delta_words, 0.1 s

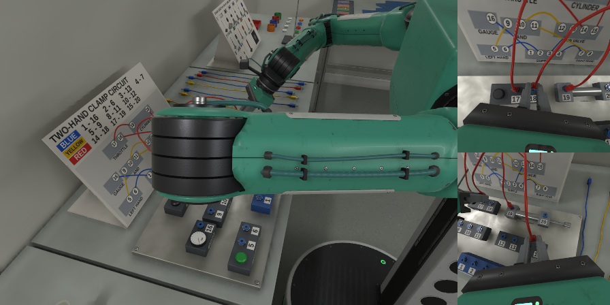R 32 543 808, -58 81 -8, -14 0 99, 12. L -126 594 627, -53 81 26, 45 0 89, 12. Base. Camera 684, 0 65 76, 100 1 0

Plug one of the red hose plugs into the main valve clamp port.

R right 0 close 12 L right 3 down 2 close 12 B500500500
